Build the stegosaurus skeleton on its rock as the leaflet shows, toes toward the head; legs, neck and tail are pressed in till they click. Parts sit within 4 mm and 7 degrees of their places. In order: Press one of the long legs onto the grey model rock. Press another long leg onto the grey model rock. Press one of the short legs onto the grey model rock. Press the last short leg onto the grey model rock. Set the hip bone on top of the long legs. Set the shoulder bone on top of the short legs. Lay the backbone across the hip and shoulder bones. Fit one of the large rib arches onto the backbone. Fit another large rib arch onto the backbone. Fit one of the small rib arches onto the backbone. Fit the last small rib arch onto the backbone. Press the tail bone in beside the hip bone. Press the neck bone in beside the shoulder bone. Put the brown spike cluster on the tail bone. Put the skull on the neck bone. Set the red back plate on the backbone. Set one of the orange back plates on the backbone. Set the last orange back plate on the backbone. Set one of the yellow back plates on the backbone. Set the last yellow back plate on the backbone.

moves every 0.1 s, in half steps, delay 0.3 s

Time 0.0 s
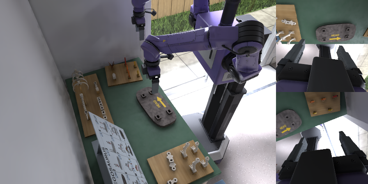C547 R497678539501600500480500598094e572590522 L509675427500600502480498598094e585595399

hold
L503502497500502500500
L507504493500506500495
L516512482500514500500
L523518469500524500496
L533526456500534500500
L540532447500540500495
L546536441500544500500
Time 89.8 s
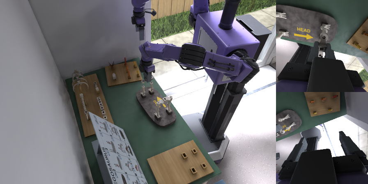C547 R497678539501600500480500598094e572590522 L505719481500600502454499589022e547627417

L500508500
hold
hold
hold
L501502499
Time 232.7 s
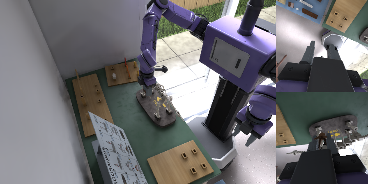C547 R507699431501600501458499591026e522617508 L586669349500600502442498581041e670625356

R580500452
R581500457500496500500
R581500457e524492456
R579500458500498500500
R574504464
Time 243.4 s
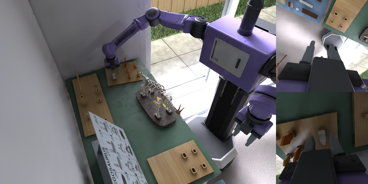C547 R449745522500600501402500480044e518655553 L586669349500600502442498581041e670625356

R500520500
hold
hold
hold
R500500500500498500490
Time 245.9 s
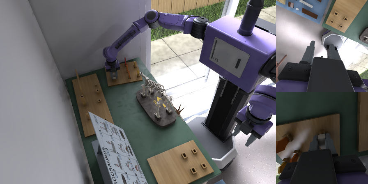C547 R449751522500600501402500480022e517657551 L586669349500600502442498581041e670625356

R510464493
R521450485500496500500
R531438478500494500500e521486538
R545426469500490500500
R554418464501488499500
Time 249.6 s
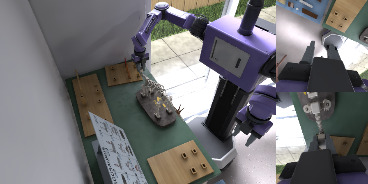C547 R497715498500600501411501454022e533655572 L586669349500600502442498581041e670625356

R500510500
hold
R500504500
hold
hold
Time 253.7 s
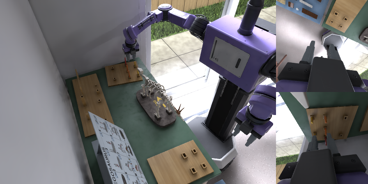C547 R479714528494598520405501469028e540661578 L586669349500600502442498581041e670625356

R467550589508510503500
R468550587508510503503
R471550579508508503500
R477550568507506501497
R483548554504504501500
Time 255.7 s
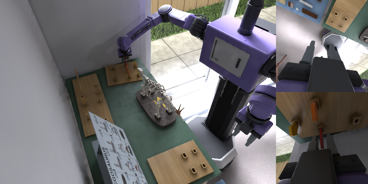C547 R467744560494595531402500480027e541663578 L586669349500600502442498581041e670625356

R501500501500500500494
hold
R501498501500500500492
hold
R501498499500500500495
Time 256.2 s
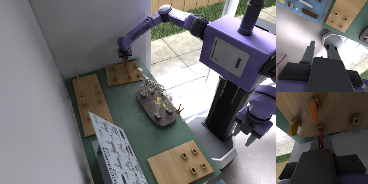C547 R467744560494595531402500480016e541663579 L586669349500600502442498581041e670625356

hold
hold
R500500500
hold
hold
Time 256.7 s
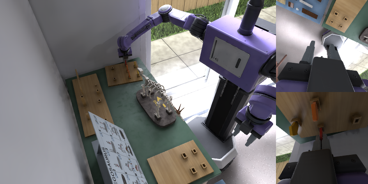C547 R468744560494595531402500480006e541663579 L586669349500600502442498581041e670625356

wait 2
R500498500
R500494500
R500488500
R500482500
R501472499
R501462496
R503448492
R503434486
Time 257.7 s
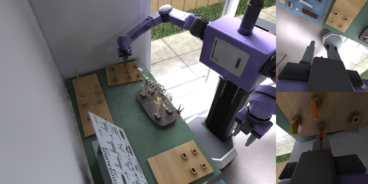C547 R467742560494595531402500480006e541663579 L586669349500600502442498581041e670625356

R506422477
R510416468500498500500
R516416453501496499500
R523420438501494499500
R532426421501490499500
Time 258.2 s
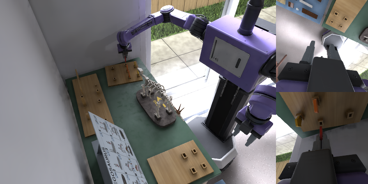C547 R468732558494595531402500480006e544665580 L586669349500600502442498581041e670625356

R536430408500488500500
R539434400500488500500
R542434397500488500500
R542436394501488499500
R543438396500486497500
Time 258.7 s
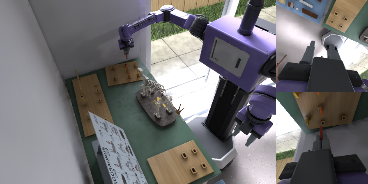C547 R473715544491595531403500474006e542662579 L586669349500600502442498581041e670625356

R543442396500488497500
R545446394499488499500
R549456393500490500500
R554466393500490500500
R559476394
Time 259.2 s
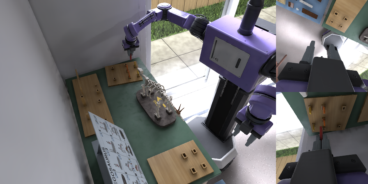C547 R481702523489595530406500466006e534655574 L586669349500600502442498581041e670625356

R562482394499494499500
R562486394499494499500e457456436
R562486394499494499500
R560486396499494499500
R560486396499494499500
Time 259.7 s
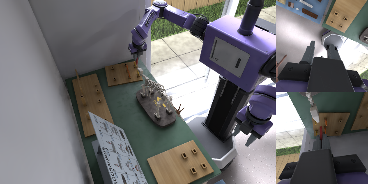C547 R491696504487595530408500461006e527647566 L586669349500600502442498581041e670625356

R562486394499494499500
R562486394499494499500
R559488400499494499500e479458405
R554490407
R549496421499496499500
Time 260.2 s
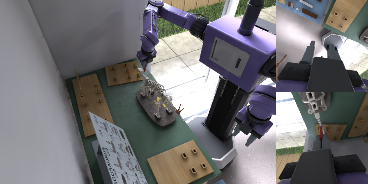C547 R504693481486595529410500456006e518635546 L586669349500600502442498581041e670625356

R541502434
R531508452
R524512468e493502465
R516516482
R510518490
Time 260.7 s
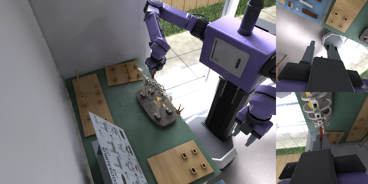C547 R514691464485595529411500454006e516629531 L586669349500600502442498581041e670625356

R503514494
R501510499
hold
hold
hold
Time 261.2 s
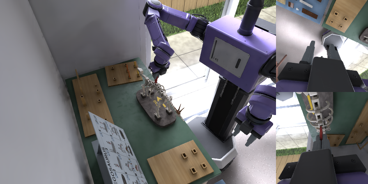C547 R516694461486595528411500454006e515631528 L586669349500600502442498581041e670625356

R500502500
R499506499
R499508499
R499510499
R500512500
R500514500
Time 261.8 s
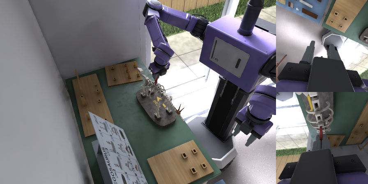C547 R516695461486595528411500454006e515631528 L586669349500600502442498581041e670625356

R500514500
R500514500
R500514500
R500514500
R500510500
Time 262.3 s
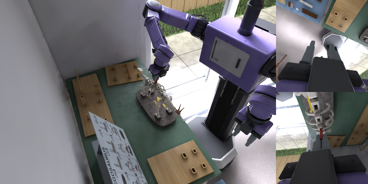C547 R516698461486595528411500454006e514632527 L586669349500600502442498581041e670625356

hold
R500504500
hold
hold
hold
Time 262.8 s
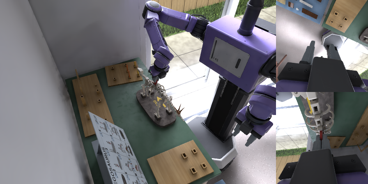C547 R516700461486595528411500454006e514633527 L586669349500600502442498581041e670625356

R500500500500500500509
hold
R500500500500500500514
R500500500500500500510
hold
hold
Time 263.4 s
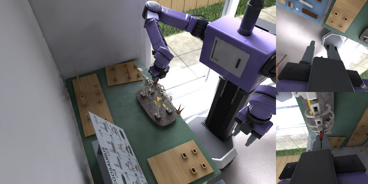C547 R516700461486595528411500454007e514633527 L586669349500600502442498581041e670625356

R501500501500500500507
R501496501
R500490503
R499480504
R496470507
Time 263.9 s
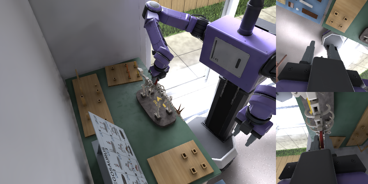C547 R516700461486595528411500454024e514633527 L586669349500600502442498581041e670625356

R491458517
R487452524e510488530
R486454528
R487462527
R490476518
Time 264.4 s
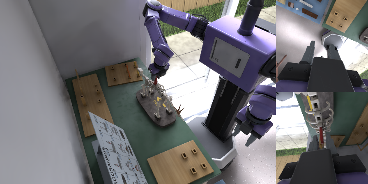C547 R516696462486595528411500454024e515631529 L586669349500600502442498581041e670625356

hold
hold
hold
hold
hold
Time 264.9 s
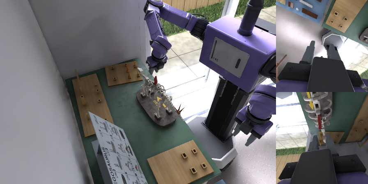C547 R513689466486595528411500454024e517629534 L586669349500600502442498581041e670625356

R496502510
R489504520497500500500
R474510542494502497500
R463516562493504496500
R450522583490506496500
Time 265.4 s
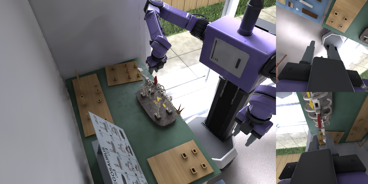C547 R513689467486595528411500454024e517630535 L586669349500600502442498581041e670625356

R443524596489508494500
R440526601487508493500
R437528604487508493500
R436528606489508494500
R436526606487508496500
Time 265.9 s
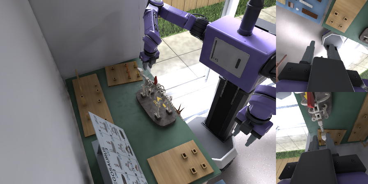C547 R503693483490597522410500457024e521639554 L586669349500600502442498581041e670625356

R436526606487508496500
R437528604487508496500
R440536601490510496500
R444546597490510496500
R450558592492512497500
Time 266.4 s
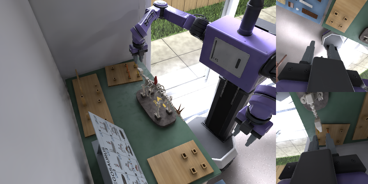C547 R491699504495599512407500462024e531652571 L586669349500600502442498581041e670625356

R456568589493512499500
R460574585493514499500e535524527
R461578583493514499500
R463578582493514499500
R464578580494512500500
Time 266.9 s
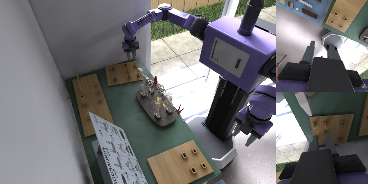C547 R481710522499600506405501470024e540661578 L586669349500600502442498581041e670625356

R467578572494510500500
R470578561496510501500
R477574545
R486568531499504501500
R493560518
